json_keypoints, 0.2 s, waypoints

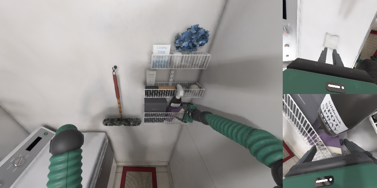R 680 -311 1342, 82 14 -56, 57 -36 74, 110. L 460 544 1105, 0 35 -94, 1 -94 -35, 22. Base. Head 0 33. Camera 122 -1 1865, 84 0 -55, 0 -100 0
{"right": {"points": [582.0, -327.2, 1409.1, 642.9, -287.9, 1293.5, 716.9, -334.1, 1389.9]}, "left": {"points": [459.4, 502.3, 1217.5, 459.9, 524.1, 1097.6, 459.6, 563.8, 1112.4]}, "base": [0.0, 0.0, 0.000], "head": [-0.002, 0.576]}

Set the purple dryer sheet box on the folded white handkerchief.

{"right": {"points": [581.6, -325.1, 1406.3, 643.2, -283.8, 1291.9, 716.9, -327.7, 1389.1]}, "left": {"points": [460.1, 502.6, 1217.0, 460.6, 524.5, 1097.2, 460.3, 564.2, 1111.9]}, "base": [-0.1, 0.0, 0.000]}
